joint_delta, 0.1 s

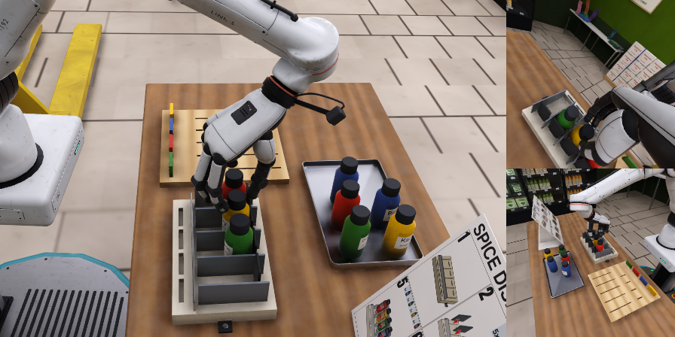R joints 6 31 84 -60 120 111, 551 -143 983, 1 -1 -100, -91 -42 0, 41, tips 22 36 176, 33 98 178, 8 97 178, -14 57 93, -31 56 84. Torso joints 505. Base. Camera 534 -839 1644, 5 76 -65, 100 -1 6

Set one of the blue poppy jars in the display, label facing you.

R499492494485520480500t500500500i500500500m500501500r500500500l500500500
